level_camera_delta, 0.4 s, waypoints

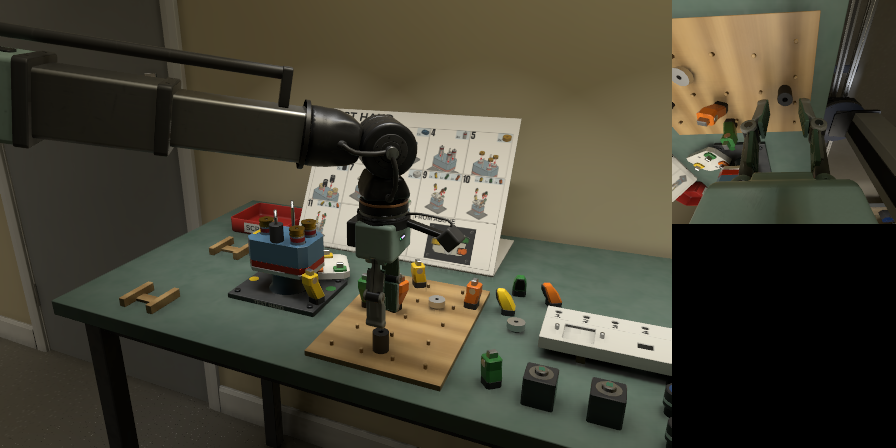R 56 381 692, 0 100 0, -45 0 -89, 38. Base. Camera 456, -1 35 94, 100 2 0

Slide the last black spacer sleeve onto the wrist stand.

R497550498500500499500 B500500500
